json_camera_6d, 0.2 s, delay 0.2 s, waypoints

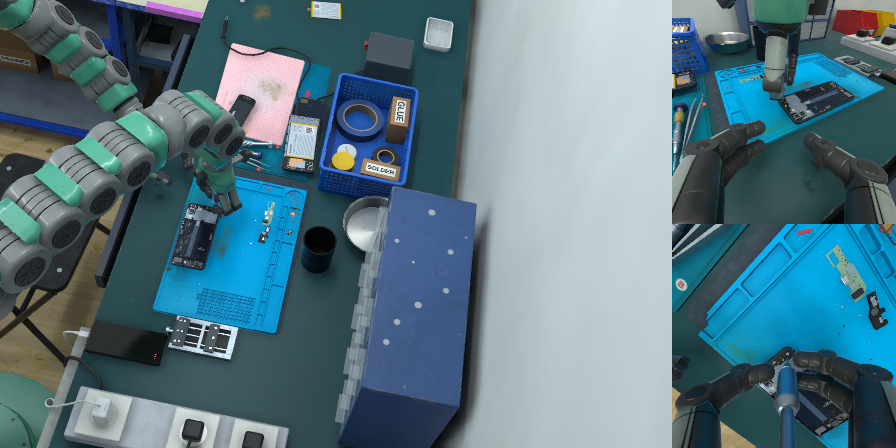R -257 -47 1763, -14 53 84, 66 68 -32, 17, tips 0 -18 130, 12 16 131, -12 16 131. L -344 -114 1779, 59 78 21, -64 61 -47, 40, tips 0 29 145, 12 -28 146, -12 -28 147. Camera 1531, 13 -53 -84
{"right": {"position": [-0.257, -0.047, 1.763], "rotation": [0.738, -0.509, 0.442, 0.660, 0.680, -0.319], "gripper": 0.017, "thumb": [0.000, -0.018, 0.130], "index": [0.012, 0.016, 0.131], "middle": [-0.012, 0.016, 0.131]}, "left": {"position": [-0.344, -0.114, 1.779], "rotation": [0.497, -0.142, -0.856, -0.639, 0.607, -0.472], "gripper": 0.040, "thumb": [0.000, 0.029, 0.145], "index": [0.012, -0.028, 0.146], "middle": [-0.012, -0.028, 0.147]}}

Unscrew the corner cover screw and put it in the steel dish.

{"right": {"position": [-0.254, -0.046, 1.768], "rotation": [0.982, -0.045, 0.186, 0.136, 0.848, -0.512], "gripper": 0.016, "thumb": [0.000, -0.018, 0.130], "index": [0.012, 0.017, 0.131], "middle": [-0.012, 0.016, 0.131]}, "left": {"position": [-0.344, -0.114, 1.779], "rotation": [0.497, -0.142, -0.856, -0.639, 0.607, -0.472], "gripper": 0.039, "thumb": [0.000, 0.029, 0.145], "index": [0.012, -0.028, 0.146], "middle": [-0.012, -0.028, 0.147]}}
